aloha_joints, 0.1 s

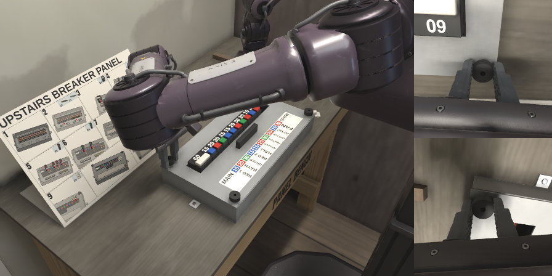R joints 92 39 -125 94 -56 -1 -141, 470 -220 905, 0 0 -100, -97 -26 0, 26. L joints 69 42 -91 90 -75 -16 134, 470 196 905, 0 0 -100, 4 100 0, 26. Torso joints 851. Base. Camera -24 693 1572, 45 -61 -65, -81 -59 -1
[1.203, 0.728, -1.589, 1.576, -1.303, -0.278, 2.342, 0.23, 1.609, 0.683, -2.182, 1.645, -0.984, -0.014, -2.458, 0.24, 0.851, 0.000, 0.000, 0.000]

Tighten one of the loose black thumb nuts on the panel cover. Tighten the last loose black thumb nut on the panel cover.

[1.259, 0.725, -1.671, 1.586, -1.263, -0.243, 1.854, 0.00, 1.542, 0.713, -2.084, 1.634, -1.043, -0.057, -1.980, 0.00, 0.852, 0.000, 0.000, 0.000]
